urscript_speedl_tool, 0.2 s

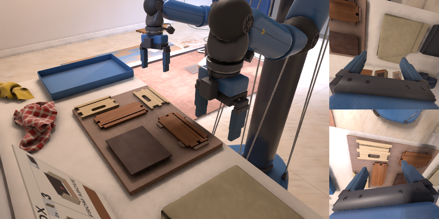R -41 439 947, 0 98 -19, 82 -11 -56, 94. L 113 350 465, 0 100 0, 57 0 -82, 94. Base. Camera 617, 0 56 83, 100 1 0

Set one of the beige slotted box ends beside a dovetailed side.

speedl(in_tool([0.010, -0.030, 0.052, -0.24, -0.20, -0.55]), a=5) # right
rq_move(0) # right
speedl(in_tool([0.000, 0.000, 0.000, 0.00, 0.00, 0.00]), a=5) # left
rq_move(0) # left
set_base([0.000, 0.000, 0.00])
